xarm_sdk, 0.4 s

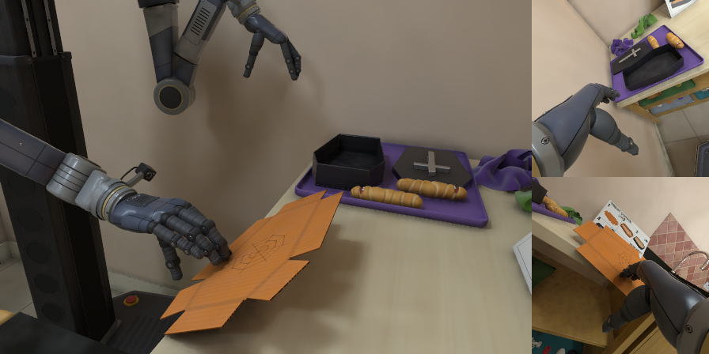R 353 -274 779, 60 -17 -78, 75 -22 62, 96, tips 15 -13 123, 20 97 126, 4 106 125, -13 107 122, -28 105 102. L 369 215 992, 0 0 -100, -100 0 0, 96, tips 15 12 123, 21 -106 124, 4 -106 125, -13 -107 122, -28 -104 102. Base. Camera 527 -710 1102, -16 91 -38, 98 18 2
right.set_servo_cartesian([352.5, -274.0, 779.2, 141.6, -0.5, 73.8])
right.set_gripper_position(850)
right.move_thumb(14.9, -12.6, 122.9)
right.move_index(20.3, 96.5, 126.3)
right.move_middle(3.9, 106.3, 124.8)
right.move_ring(-12.5, 106.8, 121.8)
right.move_little(-27.9, 104.7, 102.0)
left.set_servo_cartesian([369.3, 215.4, 991.8, 179.9, 0.0, -90.0])
left.set_gripper_position(850)
left.move_thumb(15.0, 12.0, 123.1)
left.move_index(21.1, -105.7, 124.2)
left.move_middle(4.0, -106.2, 125.3)
left.move_ring(-12.6, -106.9, 121.5)
left.move_little(-28.2, -104.4, 102.2)
base.move(0.0, 0.0, 0.0)

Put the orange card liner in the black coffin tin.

right.set_servo_cartesian([351.0, -273.2, 777.4, 142.0, -0.5, 73.9])
right.move_thumb(14.9, -12.8, 123.4)
right.move_index(20.4, 91.6, 127.0)
right.move_middle(4.0, 105.8, 125.1)
right.move_ring(-12.5, 106.9, 121.8)
right.move_little(-28.6, 104.9, 102.0)
left.set_servo_cartesian([369.5, 215.3, 991.8, 179.9, 0.0, -90.0])
